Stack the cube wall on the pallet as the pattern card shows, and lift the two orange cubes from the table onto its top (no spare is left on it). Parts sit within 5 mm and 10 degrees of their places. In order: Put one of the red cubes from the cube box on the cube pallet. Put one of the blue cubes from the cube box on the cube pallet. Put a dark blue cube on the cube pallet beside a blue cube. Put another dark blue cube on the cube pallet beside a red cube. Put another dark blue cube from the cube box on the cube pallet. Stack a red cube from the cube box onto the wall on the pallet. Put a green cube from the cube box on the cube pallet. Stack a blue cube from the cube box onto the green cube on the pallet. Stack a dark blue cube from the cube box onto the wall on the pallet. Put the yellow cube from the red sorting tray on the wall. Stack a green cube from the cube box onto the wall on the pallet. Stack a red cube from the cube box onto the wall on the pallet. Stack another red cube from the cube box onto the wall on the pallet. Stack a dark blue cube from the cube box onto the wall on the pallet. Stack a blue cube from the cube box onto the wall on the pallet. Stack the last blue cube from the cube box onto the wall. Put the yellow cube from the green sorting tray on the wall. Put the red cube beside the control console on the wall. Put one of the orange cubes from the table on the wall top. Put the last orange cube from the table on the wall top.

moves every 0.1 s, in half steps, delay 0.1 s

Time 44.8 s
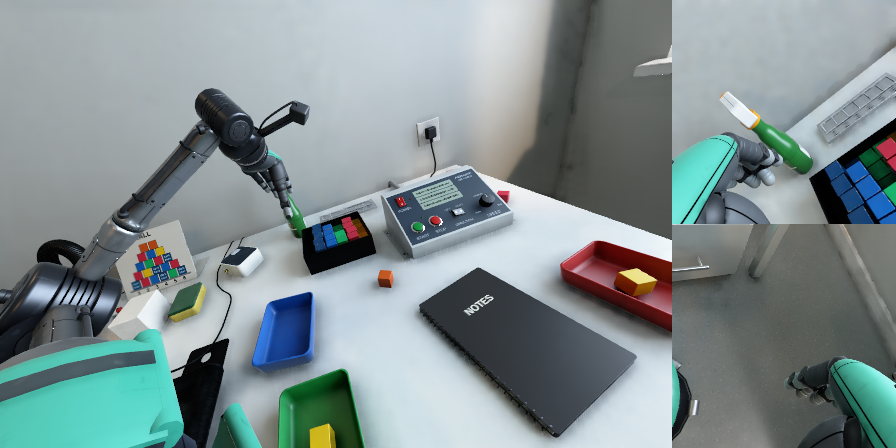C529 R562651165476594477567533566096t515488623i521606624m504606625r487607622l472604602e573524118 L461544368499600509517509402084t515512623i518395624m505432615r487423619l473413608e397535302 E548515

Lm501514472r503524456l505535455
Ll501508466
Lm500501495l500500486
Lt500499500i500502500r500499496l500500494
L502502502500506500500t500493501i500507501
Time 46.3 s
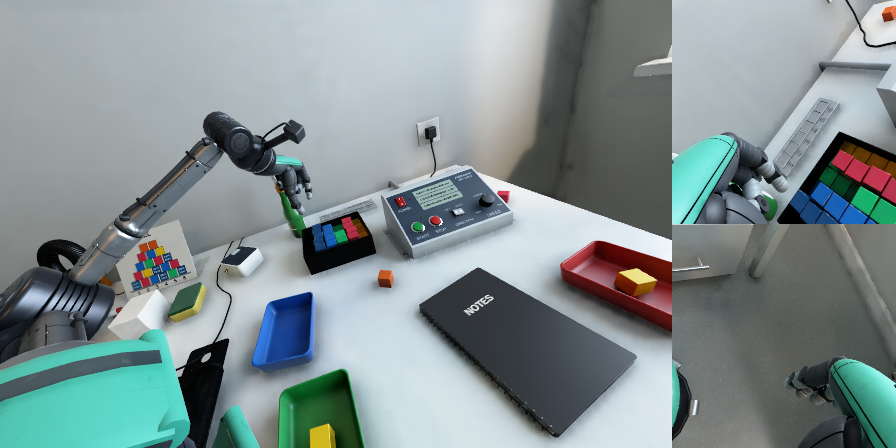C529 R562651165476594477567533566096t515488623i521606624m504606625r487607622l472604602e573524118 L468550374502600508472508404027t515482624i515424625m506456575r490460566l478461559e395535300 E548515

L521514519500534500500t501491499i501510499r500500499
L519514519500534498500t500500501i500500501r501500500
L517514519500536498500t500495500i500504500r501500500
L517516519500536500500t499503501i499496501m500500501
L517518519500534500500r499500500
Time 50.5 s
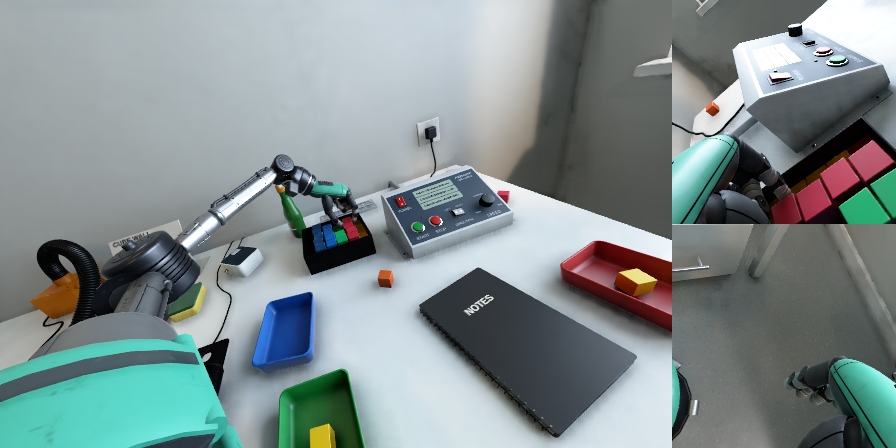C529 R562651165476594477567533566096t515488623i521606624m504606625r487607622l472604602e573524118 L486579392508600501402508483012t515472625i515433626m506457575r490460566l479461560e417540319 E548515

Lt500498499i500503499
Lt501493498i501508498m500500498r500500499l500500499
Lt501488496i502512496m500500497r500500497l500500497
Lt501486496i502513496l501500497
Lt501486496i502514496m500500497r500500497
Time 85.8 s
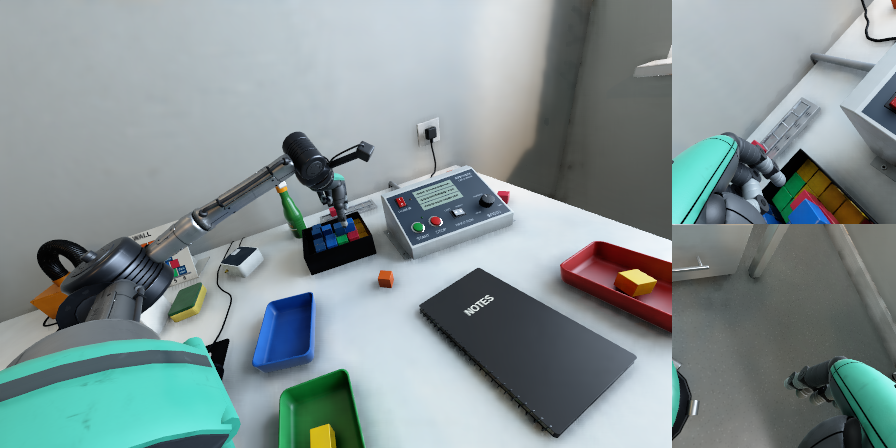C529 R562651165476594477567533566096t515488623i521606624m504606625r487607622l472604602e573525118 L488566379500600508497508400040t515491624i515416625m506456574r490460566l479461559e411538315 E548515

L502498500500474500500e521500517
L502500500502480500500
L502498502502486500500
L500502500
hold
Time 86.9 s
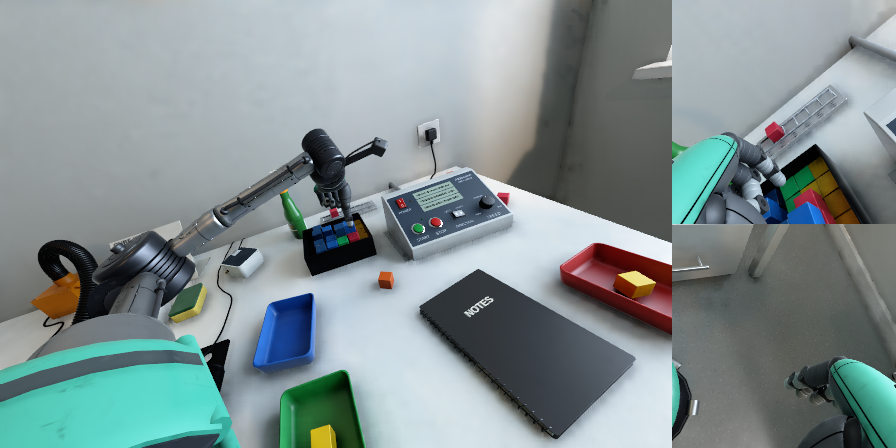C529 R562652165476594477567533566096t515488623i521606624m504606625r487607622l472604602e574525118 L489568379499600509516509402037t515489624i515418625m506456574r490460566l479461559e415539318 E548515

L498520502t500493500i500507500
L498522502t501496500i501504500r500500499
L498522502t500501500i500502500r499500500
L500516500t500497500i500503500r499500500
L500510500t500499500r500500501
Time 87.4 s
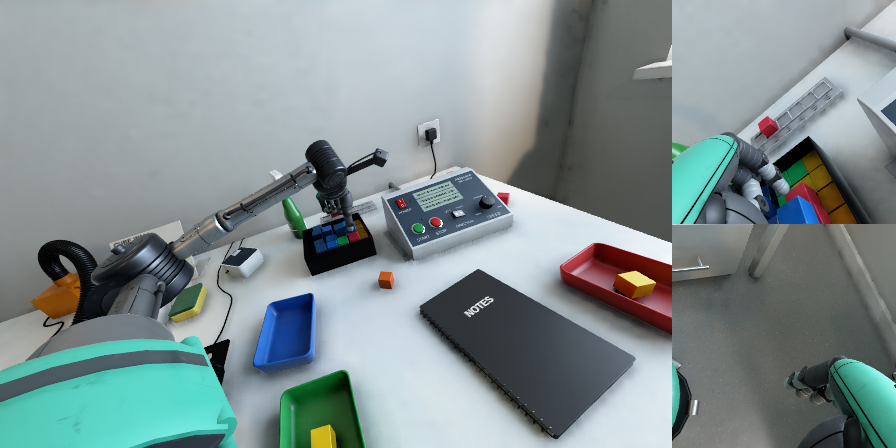C529 R562652165476594477567533566096t515488623i521606624m504606625r487607622l472604602e574525118 L488573380498600508514508401025t515481624i515427625m506456574r490460566l479461559e415539318 E548515

L500504500t501493499i501508499m500500499r500500499l500500499
Lt500499500i500501500m500501500r501500500l500501500
Lt500495499i500505499m500500499r500500499
Lt500501500i500497500m500500501r500500501
Li500498500
Lt500497501i500503501
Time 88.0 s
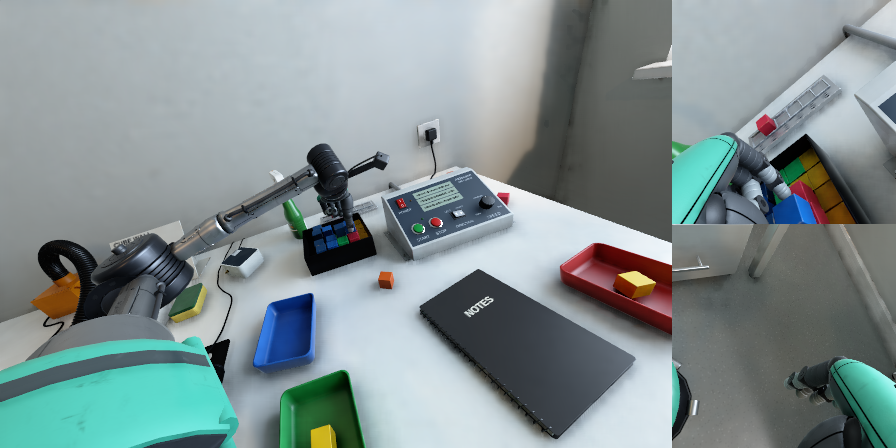C529 R562652165476594477567533566096t515488623i521606624m504606625r487607622l472604602e574525118 L488574380498600508515508401018t515477624i515431625m506456574r490460566l478461559e415539318 E548515

Li500503500
Li500504500
Lt500495500i500506500
Lt500495500i500504500
Lt500497500i500502500
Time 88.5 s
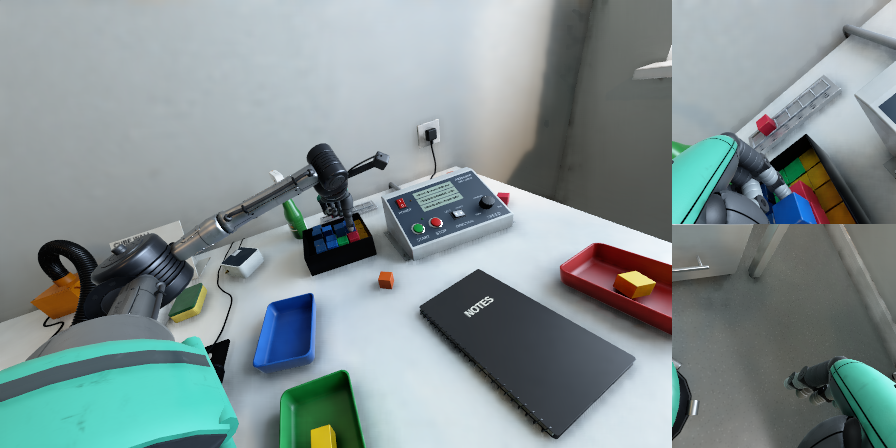C529 R562652165476594477567533566096t515488623i521606624m504606625r487607622l472604602e574525118 L488574380498600508515508401013t515473625i515434626m507456574r490460566l478461559e414539318 E548515

Lt500495498i500504498m500500499r500500499l501499500
Lt500490497i501509497m500500497r500500497l501499498
L500494502t501487496i502513496
L498480506m500500497r500500497l501500497
L495476522m500500497r500500497
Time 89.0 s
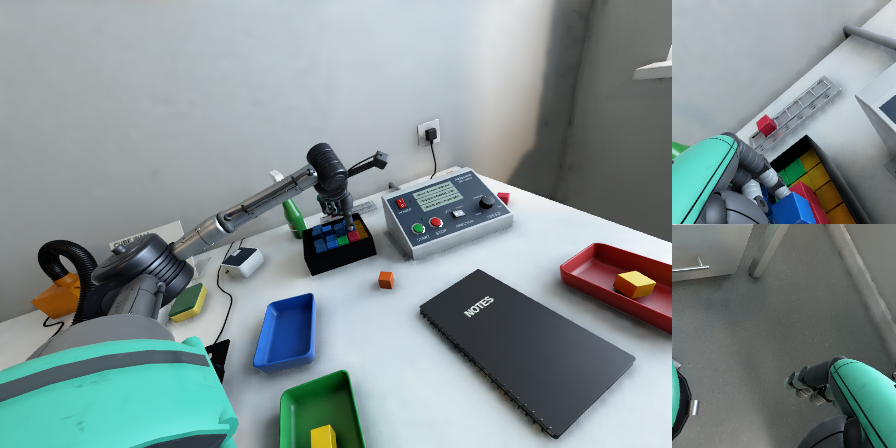C529 R562652165476594477567533566096t515488623i521606624m504606625r487607622l472604602e574525118 L488572380498600508515508401010t515471624i516435625m507456571r490460564l479461557e415539318 E548515

L492486544m500500497r500500497l500500498
L489496564500498500500m500500497r500500497l500500498
L487498571
L485498573502498498500m500500497r500499497l500499498
L485498573e525498515
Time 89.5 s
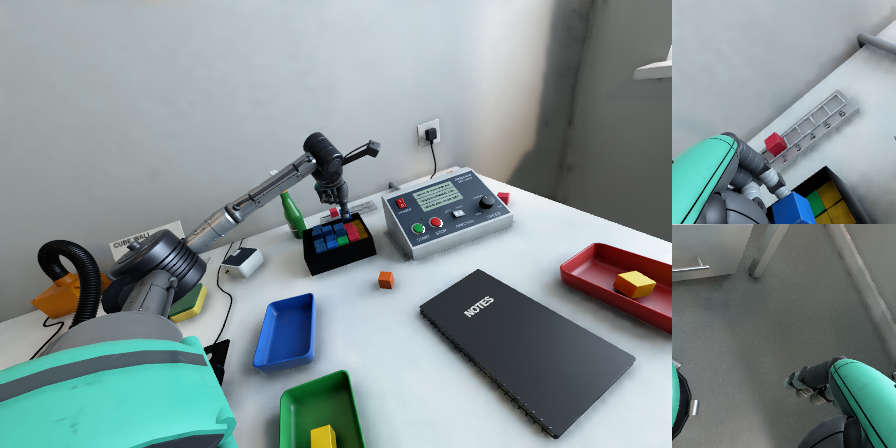C529 R562651165476594477567533566096t515488623i521606624m504606625r487607622l472604602e574525118 L486570395498600507516508402010t515471624i516435625m507456567r490460560l479460554e420540321 E548515

L487500575502498500500m500500497r500499497l500499498
L489500578
L489502578502498500500m500499498r500499498l500499498
L487504577
L489510574502498500500
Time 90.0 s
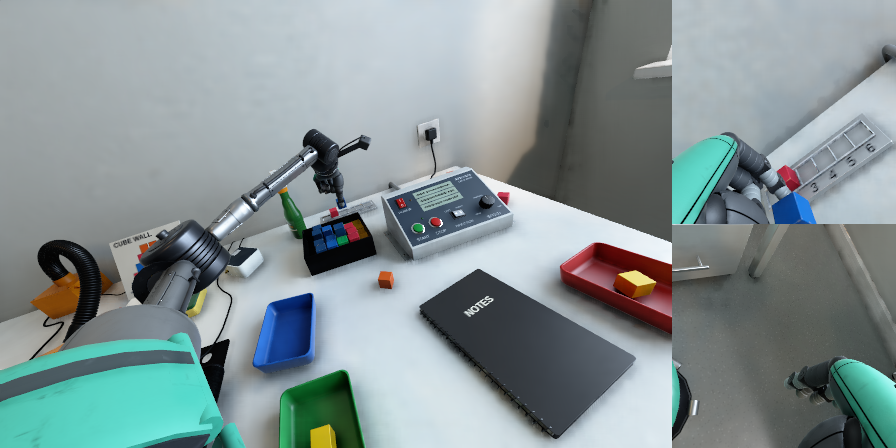C529 R562651165476594477567533566096t515488623i521606624m504606625r487607622l472604602e574525118 L484571414498600507517507402011t515471624i516435625m507455564r490459556l478459551e430541325 E548515

L491520570m500500499r499498499
L491526566502498500500
L487530564
L488534552
L491540534
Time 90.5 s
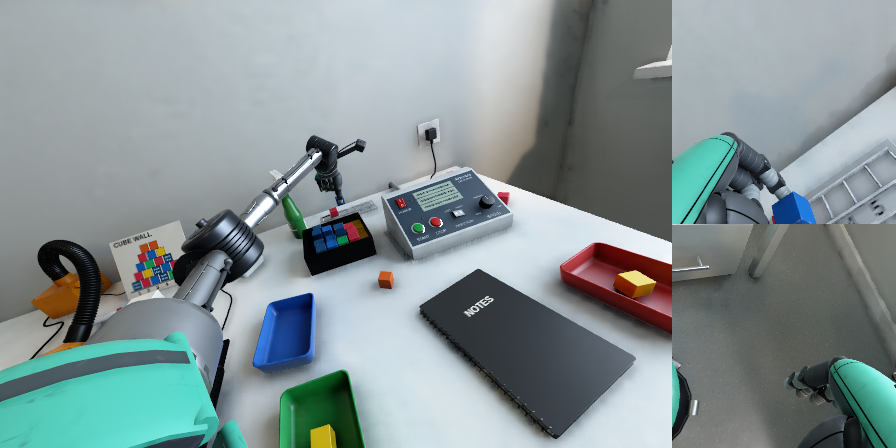C529 R562651165476594477567533566096t515488623i521606624m504606625r487607622l472604602e574525118 L482577430498600507518507402011t515471624i516435625m507455563r490457556l478458551e445542328 E548515

L495542516
L498536506
L500522502
L500510500502498500500
L500502500
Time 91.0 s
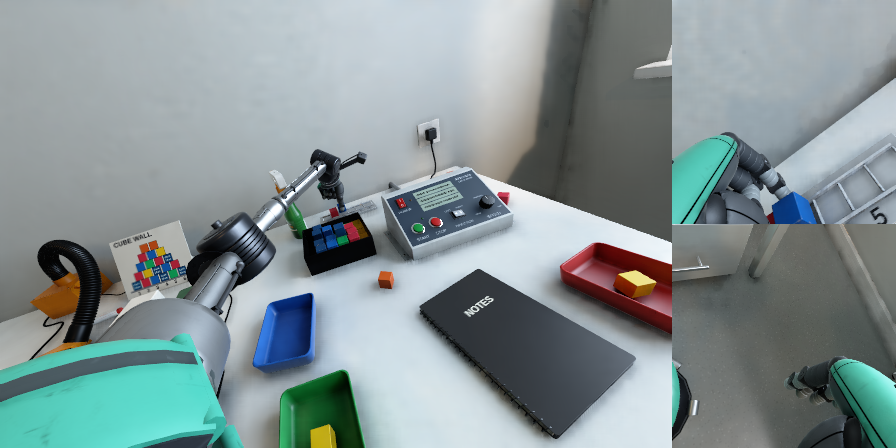C529 R562651165476594477567533566096t515488623i521606624m504606625r487607622l472604602e574525118 L481585432498600508518508402011t515471624i516435625m507455563r490457556l478458551e446544328 E548515

hold
hold
L500502502498498500500
L500504502496498502500
L502508500
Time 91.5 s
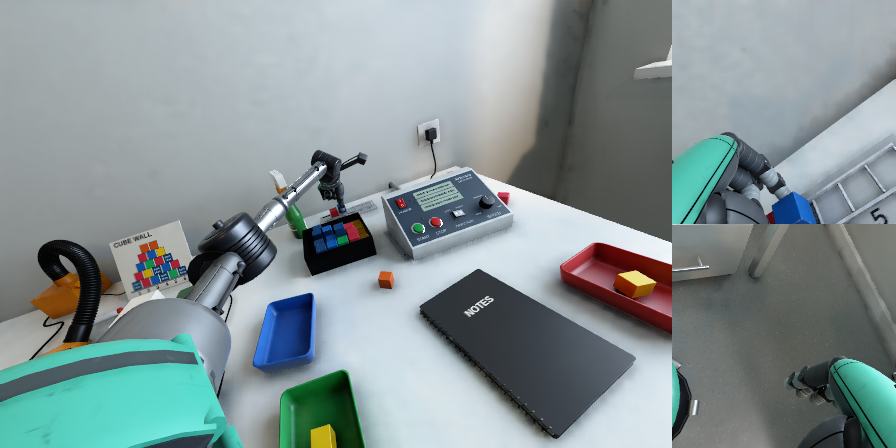C529 R562651165476594477567533566096t515488623i521606624m504606625r487607622l472604602e574525118 L481585432498600507520507402011t515471624i516435625m507455563r490457556l478458551e448544329 E548515

L502508498
L500506500500498500500
L500504500
hold
L500500500
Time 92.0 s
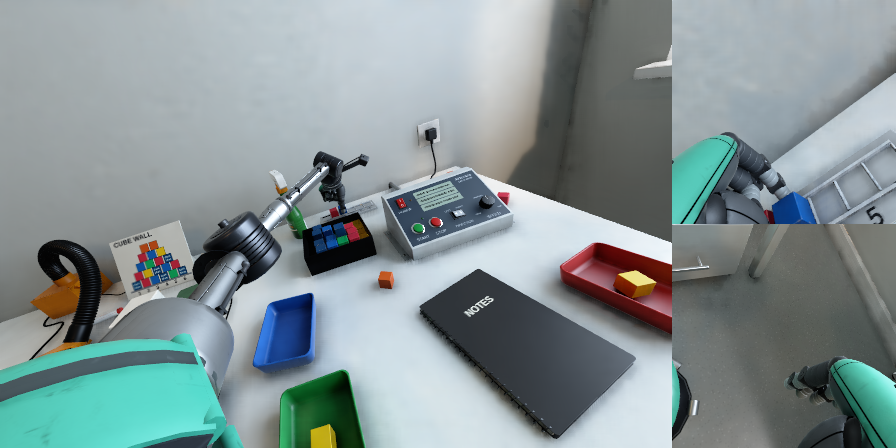C529 R562651165476594477567533566096t515488623i521606624m504606625r487607622l472604602e574525118 L481587432497600506520507402011t515471624i516435625m507455563r490457556l478458551e449545329 E548515

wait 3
Lt501494499i500506499
Lt500501500i500501500
Li500499500
Lt500502500i500498500
Lt500502500i500498500
Lt500502500i500497500
Lt500503500i500497500
Lt500504500i500497500m500501505r500502504l500500503
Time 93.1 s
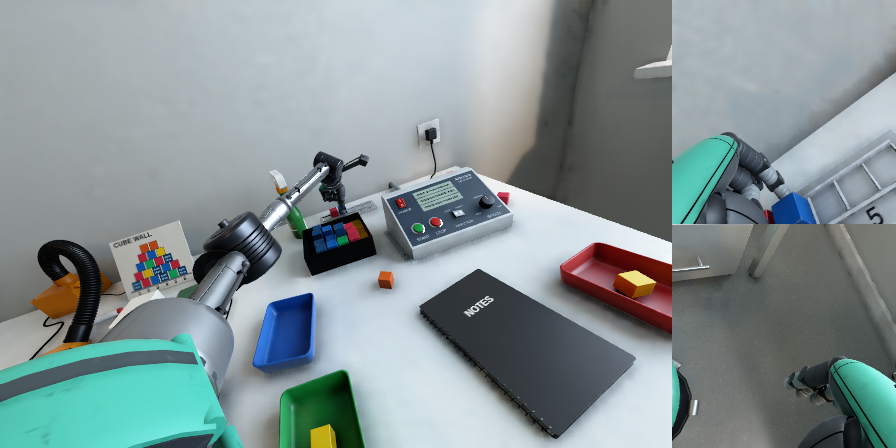C529 R562651165476594477567533566096t515488623i521606624m504606625r487607622l472604602e574525118 L481587432497600506520507402017t515475624i515431625m507455563r490457556l478458551e449545329 E548515

Li500498500m500502507r500501504l500501503
Li500498500m500501509r500502507l501502506
hold
Lm499499504r500500504l500500503
L500492500r500500502l500500502
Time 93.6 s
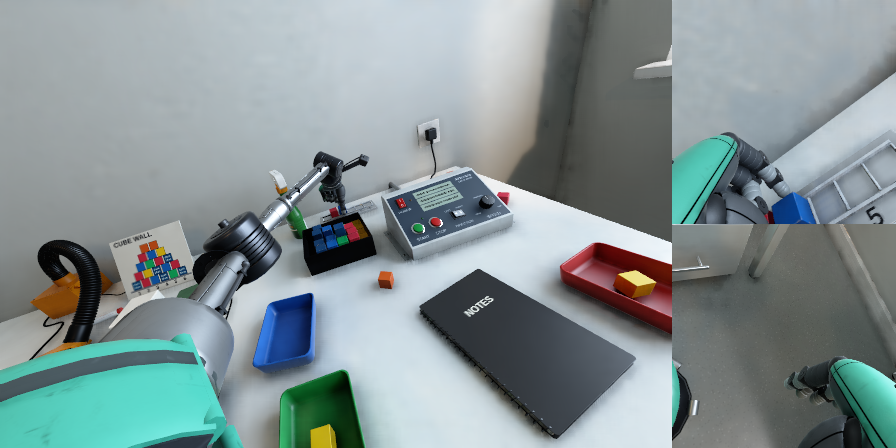C529 R562651165476594477567533566096t515488623i521606624m504606625r487607622l472604602e574525118 L481587432497600506520507402020t515478624i515428625m507457572r490459563l478460557e449545329 E548515

L500476500m500500502r500500502l500500502
L502456498m500500501l501501502
L504442494r500500502e494474502
L503440486
L501448476500502500500
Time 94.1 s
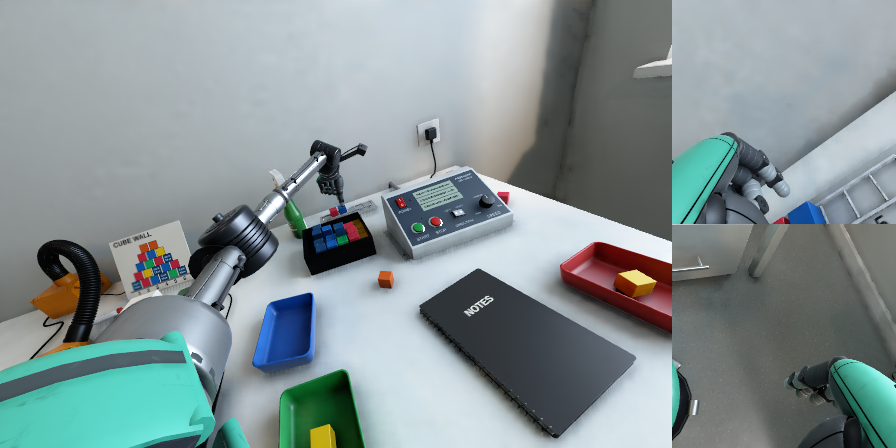C529 R561651164476594477567533566096t515488623i521606624m504606625r487607622l472604602e573524118 L481576431497600507520507402021t515478624i515428625m506457574r490459566l479461560e447540329 E548515

L500460460500502498500
L497476444500502496500
L497486432500502496500
L499492428500504496500
L501492428500504496500
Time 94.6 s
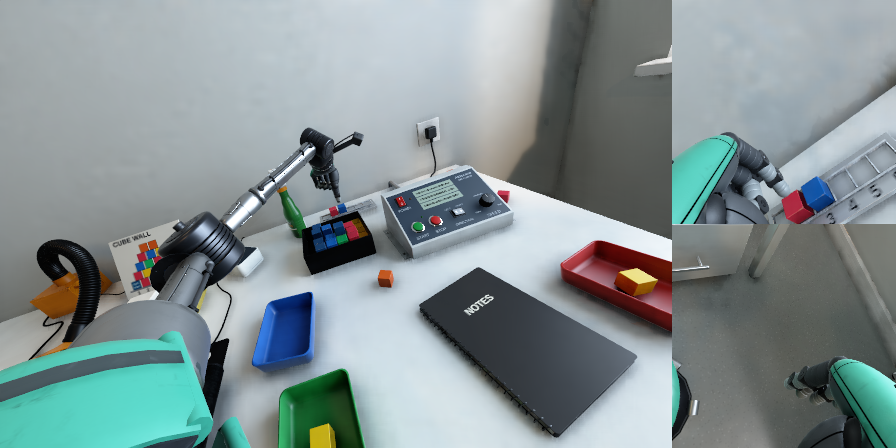C529 R562651165476594477567533566096t515488623i521606624m504606625r487607622l472604602e573524118 L481570417500600508518508402021t515478624i515428625m506457574r490459566l479461560e430540325 E548515

L503494428500504494500
L503494428
L503492428500504496500
L503490428500504496500
L501490428500504494500
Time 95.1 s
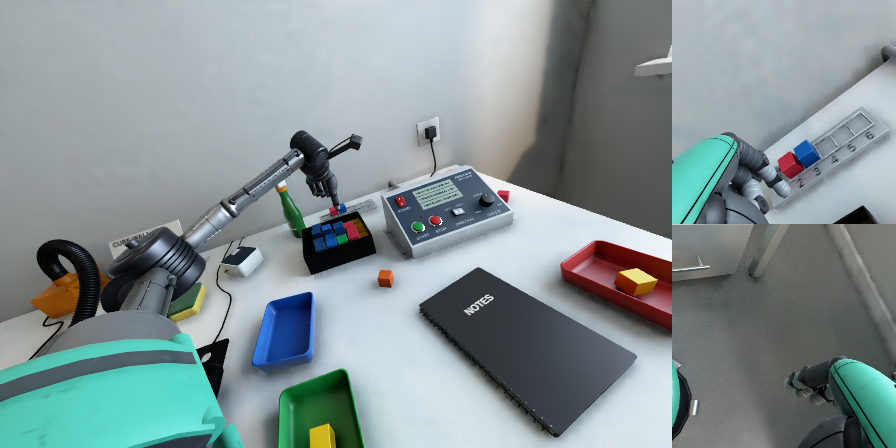C529 R561651165476594477567533566096t515488623i521606624m504606625r487607622l472604602e573524118 L481568399504599510516509402021t515478624i515428625m506457574r490459566l479461560e416539319 E548515

L501490430
L499492432498504496500
L501494436498504496500
L503496440
L504500450
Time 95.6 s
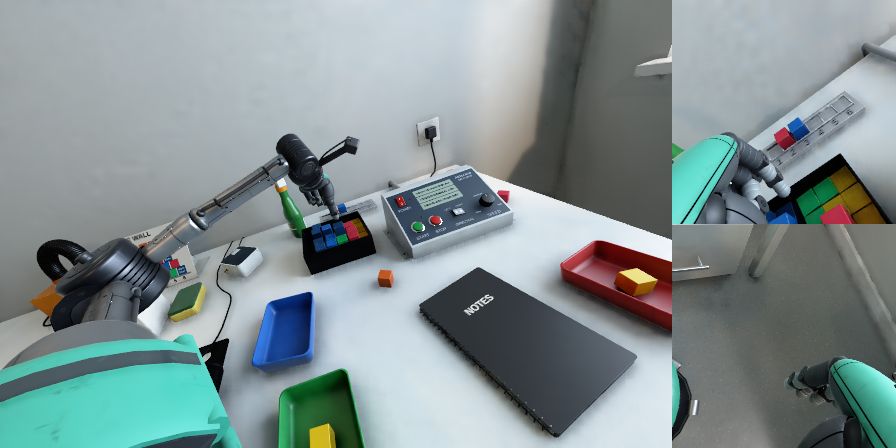C529 R562651165476594477567533566096t515488623i521606624m504606625r487607622l472604602e573524118 L481566384507599510514509401021t515478624i515428625m506457574r490459566l479461560e408537313 E548515

L506502462
L505502476
L503500488500500500500
hold
hold
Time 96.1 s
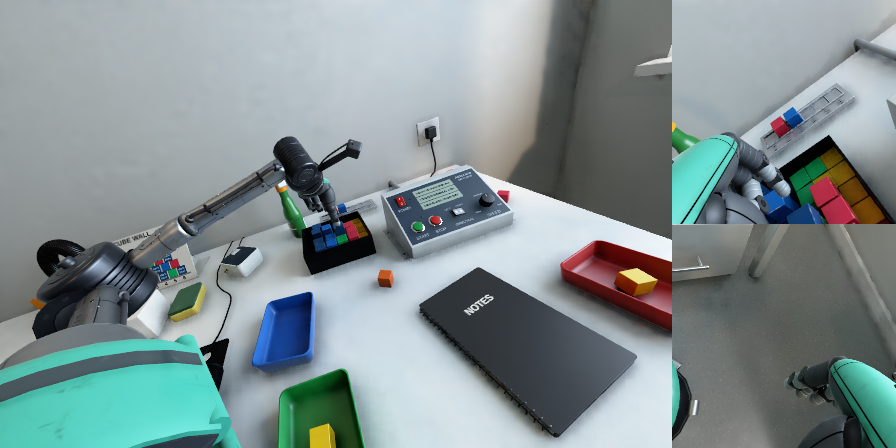C529 R562651165476594477567533566096t515488623i521606624m504606625r487607622l472604602e573524118 L481566377507599510514509401021t515478624i515428625m506457574r490459566l479461560e405536310 E548515

hold
L504506502
L506512502
L504518500498500500500
L502518500
L502520500
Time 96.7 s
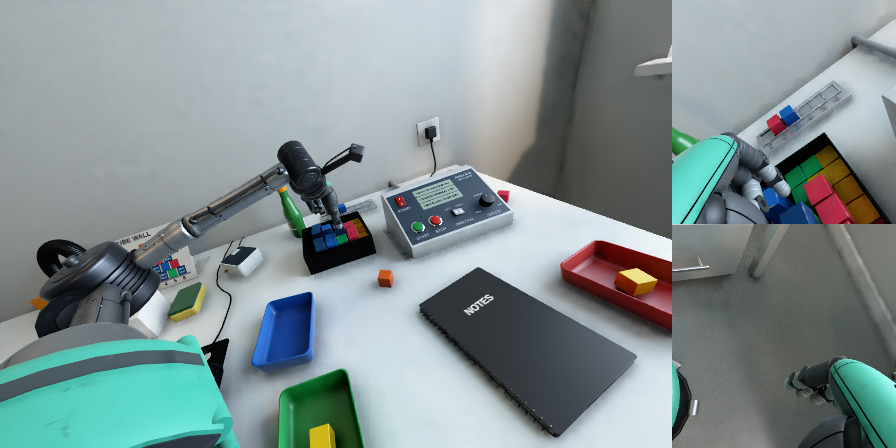C529 R562651165476594477567533566096t515488623i521606624m504606625r487607622l472604602e573524118 L482569377507599509514508401021t515478624i515428625m506457574r490459566l479461560e405536311 E548515

L502518502
L500514500
L500508500
hold
hold
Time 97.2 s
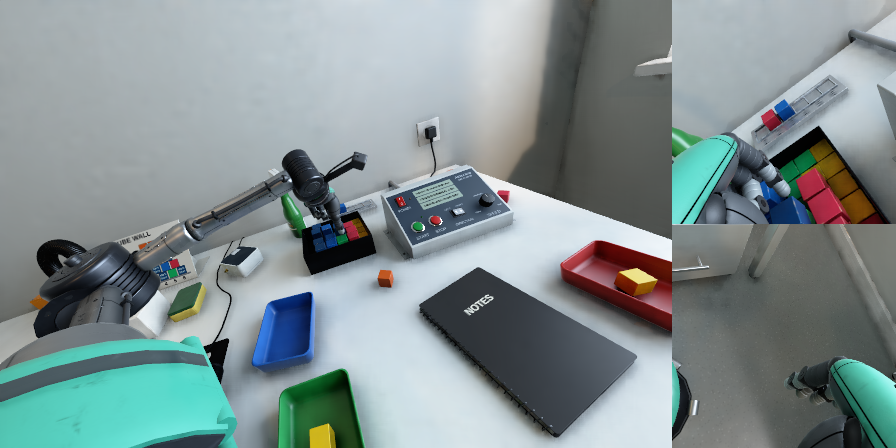C529 R562651165476594477567533566096t515488623i521606624m504606625r487607622l472604602e573524118 L482572377507599509514508401021t515478624i515428625m506457574r490459566l479461560e405536311 E548515

hold
Lt500495500i499505500
hold
Li500505500
Lt500496500i500506500
Lt500496500i500506500
Lt500496500i500506500
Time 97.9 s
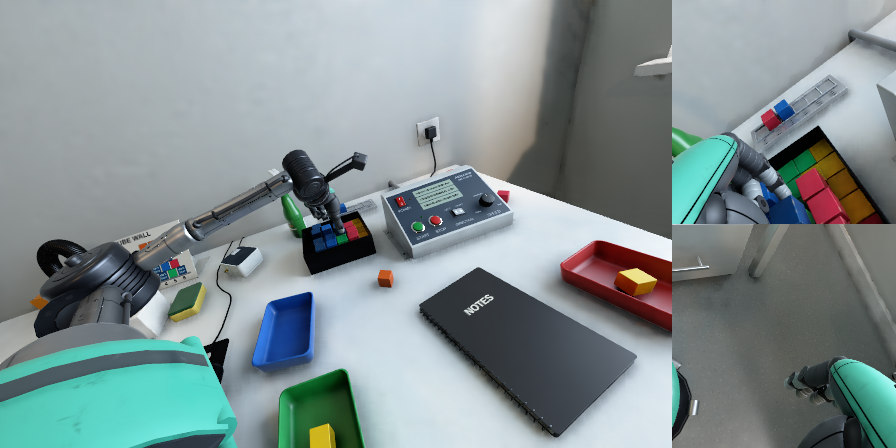C529 R562651165476594477567533566096t515488623i521606624m504606625r487607622l472604602e573524118 L482572377507599509514508401013t515473624i515434626m506457574r490459566l479461560e405536311 E548515

Li501504499
Lt501492498i502509497m500500498r500500498l500500498
L500494502t501487496i502513495m500500497r500500497
L500484508m500500497l501500497
L503480522t501485496i501513496m500500497r500500497l501499497
